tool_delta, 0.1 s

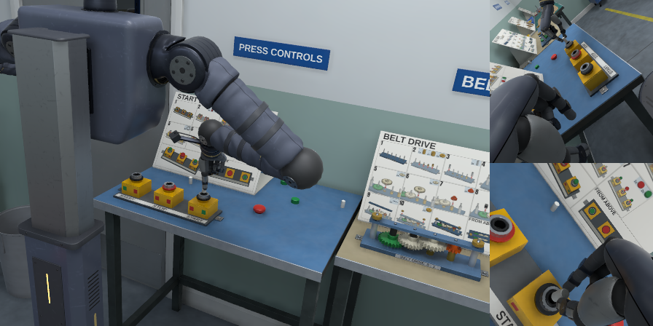R -70 596 1274, -1 100 -3, 2 3 100, 1, tips 15 34 125, 16 56 126, 6 44 65, -10 42 57, -22 41 52. L -525 529 1529, 22 97 -13, -83 26 49, 19, tips 15 -23 125, 15 -70 125, 6 -43 74, -10 -41 66, -22 -39 59. Camera 700, 3 38 93, 100 -8 0

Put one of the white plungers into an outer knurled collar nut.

R500499502501501500499t500509498i502491497m500500500r500500500l500500500 L500500500500500500501t500500500i500501500m500500500r500500499l500500499
